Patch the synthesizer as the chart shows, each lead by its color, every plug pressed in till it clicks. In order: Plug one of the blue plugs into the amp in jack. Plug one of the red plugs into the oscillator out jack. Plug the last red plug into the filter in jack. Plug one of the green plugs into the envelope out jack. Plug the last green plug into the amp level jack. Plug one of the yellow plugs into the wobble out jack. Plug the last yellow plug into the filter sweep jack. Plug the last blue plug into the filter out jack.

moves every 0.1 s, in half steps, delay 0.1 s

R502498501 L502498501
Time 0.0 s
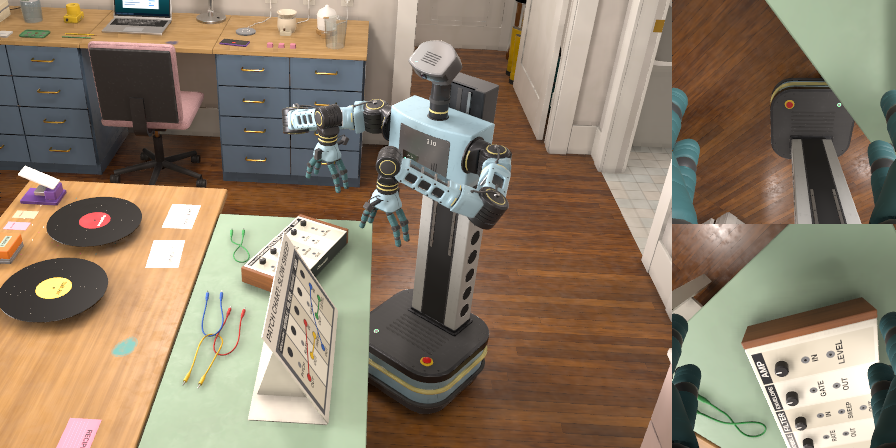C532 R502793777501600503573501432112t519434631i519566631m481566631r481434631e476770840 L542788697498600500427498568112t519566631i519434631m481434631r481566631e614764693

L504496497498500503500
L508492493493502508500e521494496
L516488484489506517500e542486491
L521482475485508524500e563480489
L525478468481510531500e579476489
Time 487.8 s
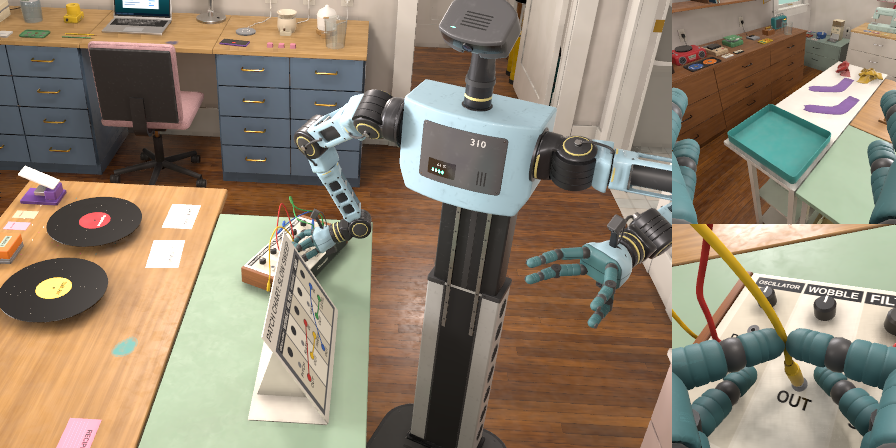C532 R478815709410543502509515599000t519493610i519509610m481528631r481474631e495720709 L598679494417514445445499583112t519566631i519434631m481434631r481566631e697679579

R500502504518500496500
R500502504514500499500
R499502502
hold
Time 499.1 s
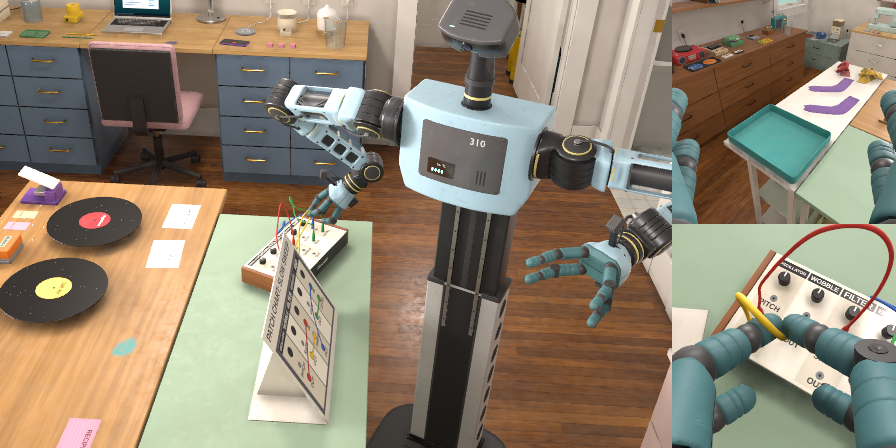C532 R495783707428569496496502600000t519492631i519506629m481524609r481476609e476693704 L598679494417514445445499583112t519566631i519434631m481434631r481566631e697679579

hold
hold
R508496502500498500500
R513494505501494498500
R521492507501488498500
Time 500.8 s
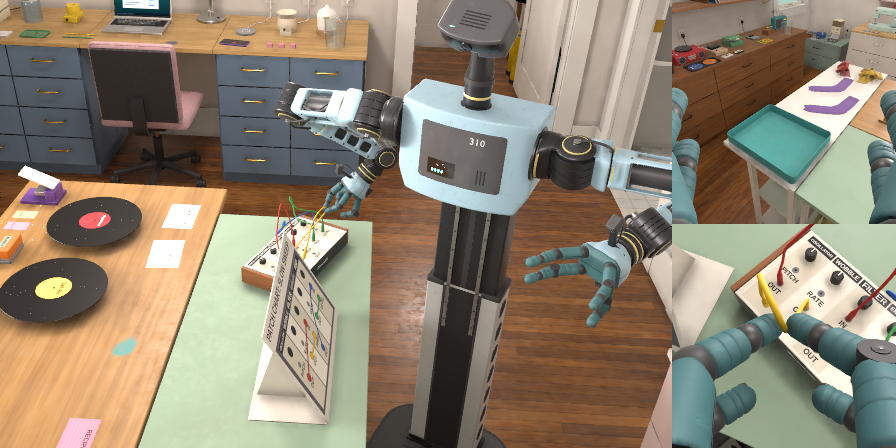C532 R508782711434571474464501593001t519492631i519509631m481524609r481476609e483698710 L598679494417514445445499583112t519566631i519434631m481434631r481566631e697679579

R529512514499478502500
R527516513498480503500
R525520512498480503500 L503500499
R522524510497482505500
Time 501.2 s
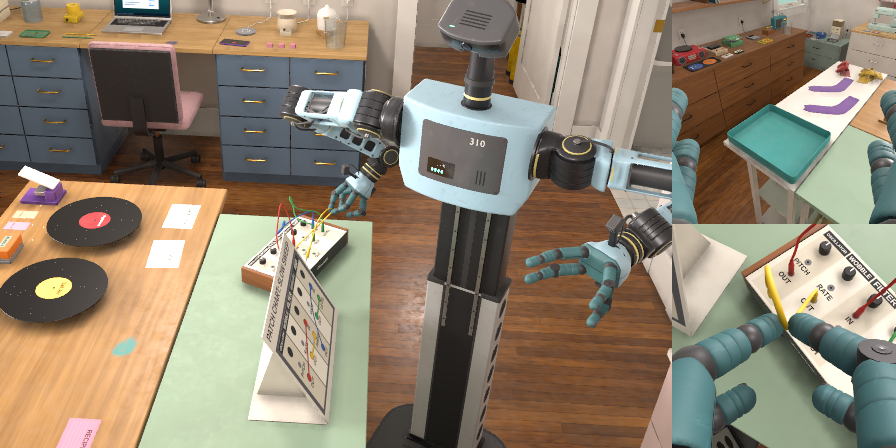C532 R512784713437569465453501588002t519492631i519510631m481524609r481476609e486701713 L598679494417514445445499583112t519566631i519434631m481434631r481566631e697679579

R520528509497484505500
R517530507497488505500
R513530505497490505500
R510528503498492503500
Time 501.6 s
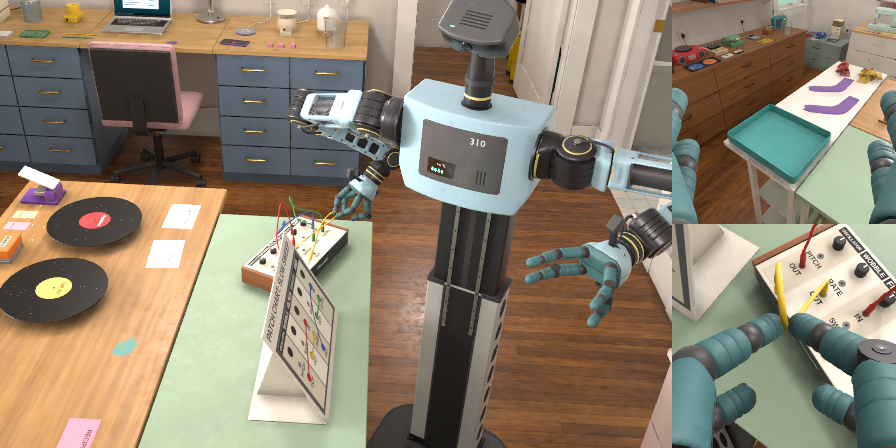C532 R515789714438567459446502584002t519492631i519510631m481524609r481476609e491705715 L598679494417514445445499583112t519566631i519434631m481434631r481566631e697679579

R506524501498494503500
hold
hold
hold
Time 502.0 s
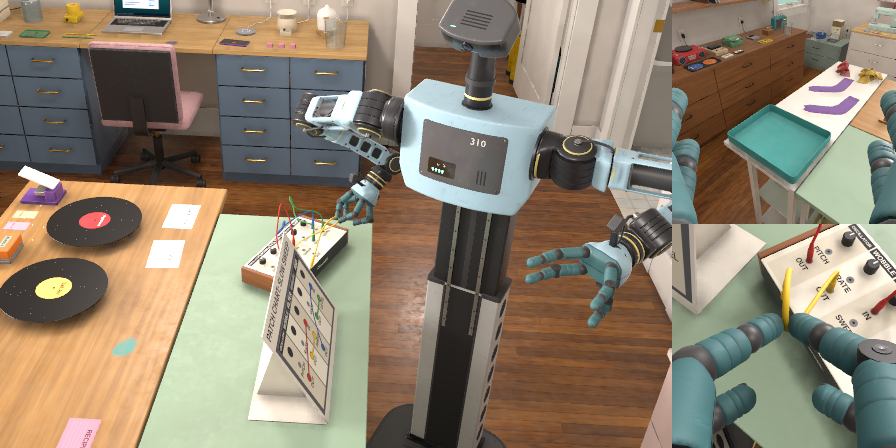C532 R516792714438566457444502583002t519492631i519510631m481524609r481476609e493707716 L598679494417514445445499583112t519566631i519434631m481434631r481566631e697679579

hold
hold
hold
R499500502
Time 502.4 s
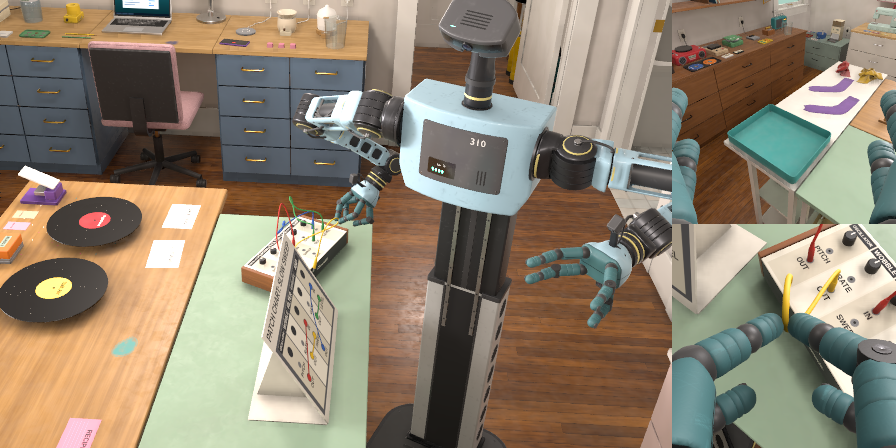C532 R516792714438566457444501583002t519492631i519510631m481524609r481476609e493707716 L598679494417514445445499583112t519566631i519434631m481434631r481566631e697679579

hold
R497500501
hold
hold
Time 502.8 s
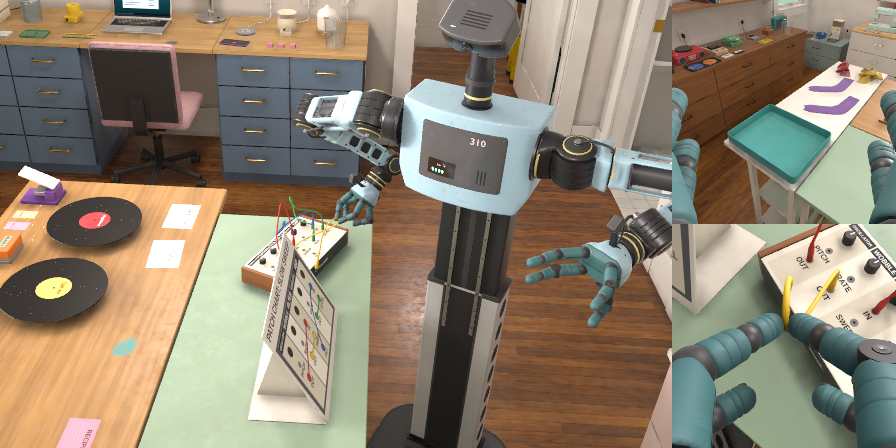C532 R516792714438566457444501583002t519492631i519510631m481524609r481476609e493707715 L598679494417514445445499583112t519566631i519434631m481434631r481566631e697679579

R500500500
hold
hold
hold
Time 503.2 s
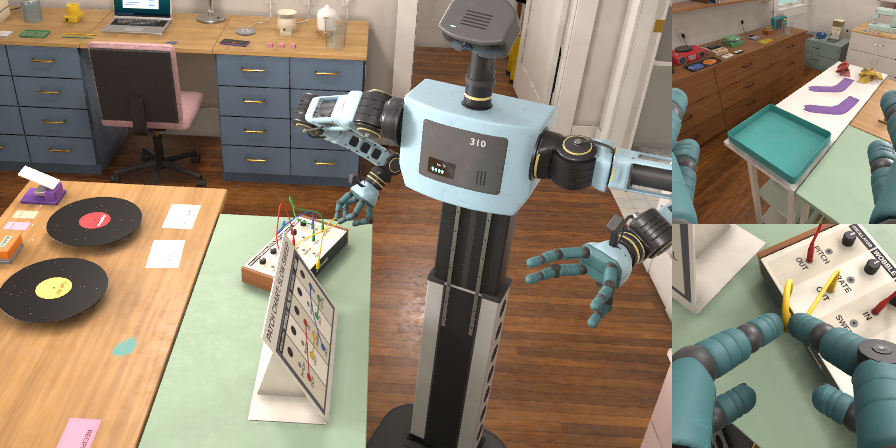C532 R516792714438566457444501583002t519492631i519510631m481524609r481476609e493707715 L598679494417514445445499583112t519566631i519434631m481434631r481566631e697679579

hold
hold
hold
hold
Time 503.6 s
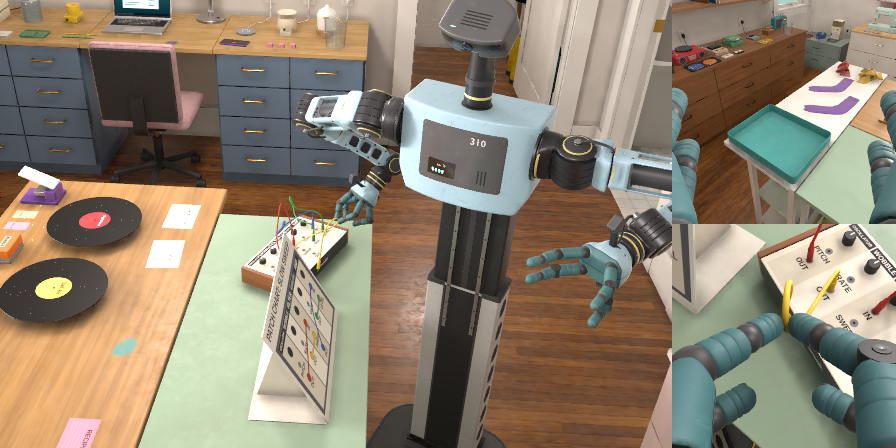C532 R516792714438566457444501583002t519492631i519510631m481524609r481476609e493707715 L598679494417514445445499583112t519566631i519434631m481434631r481566631e697679579

hold
hold
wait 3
R500498500
R498494499500498500500
